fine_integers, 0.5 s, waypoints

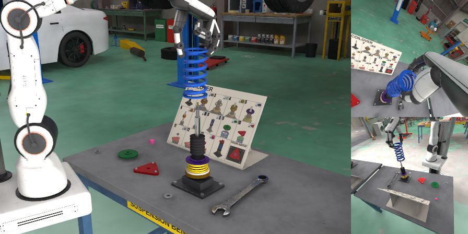R 568 -110 1199, 0 1 -100, 99 -10 0, 70, tips 21 19 177, 34 111 178, 8 110 178, -14 60 80, -31 59 72. Camera -114 -1214 1391, 46 83 -31, 87 -49 -2
56809,-10958,119918,-23273,-20978,-76,6968,2066,1930,17661,3352,11062,17786,837,10995,17785,-1422,6004,7984,-3134,5940,7218

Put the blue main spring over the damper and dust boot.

56055,-13626,119867,-23177,-21166,46,5477,2452,6160,16737,3161,8866,17397,792,8846,17168,-1441,6039,7975,-3079,5939,7205
